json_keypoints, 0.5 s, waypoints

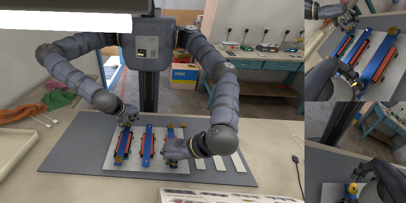R 439 -66 62, 1 0 -100, -87 50 0, 41, tips 15 18 125, 24 74 126, 6 74 125, -10 40 66, -21 39 59. L 611 134 61, 0 -1 -100, 45 89 -1, 0, tips 26 -45 120, 23 -56 123, 5 -61 124, -11 -43 56, -22 -42 51. Base. Camera 900 58 533, -80 -2 -60, -4 100 2
{"right": {"points": [438.5, -66.1, 182.4, 465.7, -81.2, 62.5, 412.6, -50.8, 62.2], "thumb": [14.9, 18.1, 125.0], "index": [24.3, 74.0, 125.7], "middle": [6.4, 74.4, 125.1], "ring": [-9.9, 40.3, 65.7], "little": [-21.4, 39.1, 59.2]}, "left": {"points": [610.6, 134.6, 181.3, 615.1, 142.5, 61.2, 606.2, 124.7, 61.3], "thumb": [26.0, -45.3, 120.2], "index": [23.1, -55.6, 123.2], "middle": [5.3, -60.6, 124.2], "ring": [-10.6, -42.7, 56.0], "little": [-22.1, -41.8, 51.1]}, "base": [0.0, 0.0, 0.000]}

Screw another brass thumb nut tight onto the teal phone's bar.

{"right": {"points": [440.9, -66.1, 181.1, 463.8, -78.9, 61.1, 418.3, -52.8, 61.1], "thumb": [15.2, 24.9, 124.0], "index": [23.3, 68.0, 124.7], "middle": [6.5, 69.4, 125.1], "ring": [-9.9, 40.5, 65.8], "little": [-20.9, 39.6, 59.3]}, "left": {"points": [615.2, 134.7, 183.3, 619.9, 143.4, 63.3, 610.0, 126.0, 63.3], "thumb": [22.4, -67.0, 108.5], "index": [20.6, -42.8, 117.6], "middle": [5.7, -44.0, 116.3], "ring": [-10.8, -42.9, 55.7], "little": [-21.4, -41.1, 51.3]}, "base": [0.3, 0.0, 0.000]}
